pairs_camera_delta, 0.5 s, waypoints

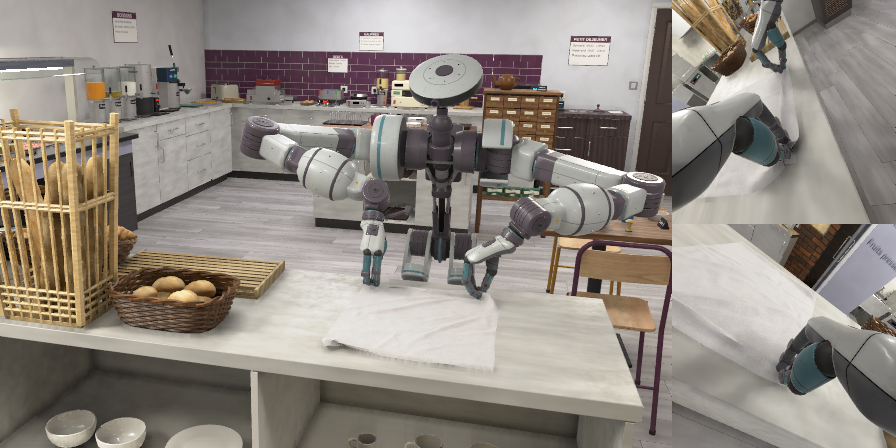R 112 161 1918, -1 96 28, -24 27 -93, 0, tips 20 55 150, 30 67 153, 6 68 152. L 401 186 1834, -1 96 27, 100 2 -2, 0, tips 21 -52 154, 30 -68 156, 6 -65 155. Camera 1599, 1 -96 -27

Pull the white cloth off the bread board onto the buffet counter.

R: position x=+1 y=-6 z=+8 grip=+12 thumb thumb_x=+1 thumb_y=-13 thumb_z=+3 index index_x=+0 index_y=+8 index_z=+2 middle middle_x=+0 middle_y=+7 middle_z=+2 | L: position x=+12 y=-1 z=+1 grip=+1 thumb thumb_x=+1 thumb_y=+6 thumb_z=-1 index index_x=+0 index_y=+1 index_z=-2 middle middle_x=+0 middle_y=-4 middle_z=+0
